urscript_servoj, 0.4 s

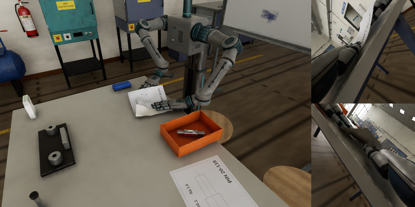R joints 98 -10 56 84 10 64 -86, 544 228 837, 38 15 -91, 84 37 41, 26, tips 55 104 75, 27 140 93, 4 150 97, -18 142 92, -39 120 81. L joints 110 73 34 73 21 -51 -100, 572 426 830, 34 -22 -92, -61 69 -39, 25, tips 48 -106 74, 27 -140 92, 5 -151 96, -18 -143 91, -40 -120 81. Torso joints 774. Camera 1102 1032 1492, -48 -65 -59, -80 60 -2
servoj([1.7132, -0.1694, 0.9803, 1.4745, 0.1749, 1.1161, -1.4963]) # right
rq_move(183) # right
set_thumb([0.055, 0.104, 0.075]) # right
set_index([0.027, 0.140, 0.093]) # right
set_middle([0.004, 0.150, 0.097]) # right
set_ring([-0.018, 0.142, 0.092]) # right
set_little([-0.039, 0.120, 0.081]) # right
servoj([1.9205, 1.2787, 0.6011, 1.2728, 0.3633, -0.8852, -1.7450]) # left
rq_move(186) # left
set_thumb([0.048, -0.106, 0.074]) # left
set_index([0.027, -0.140, 0.092]) # left
set_middle([0.005, -0.151, 0.096]) # left
set_ring([-0.018, -0.143, 0.091]) # left
set_little([-0.040, -0.120, 0.081]) # left
set_torso([0.774])

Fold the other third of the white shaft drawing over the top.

servoj([1.6782, -0.1649, 1.0039, 1.3626, 0.2054, 1.0170, -1.5365]) # right
rq_move(182) # right
set_ring([-0.018, 0.142, 0.091]) # right
set_little([-0.040, 0.120, 0.081]) # right
servoj([1.9244, 1.2743, 0.5940, 1.2724, 0.3513, -0.8788, -1.7402]) # left
rq_move(189) # left
set_thumb([0.049, -0.105, 0.075]) # left
set_index([0.027, -0.138, 0.095]) # left
set_middle([0.005, -0.150, 0.096]) # left
set_ring([-0.018, -0.143, 0.092]) # left
set_torso([0.772])
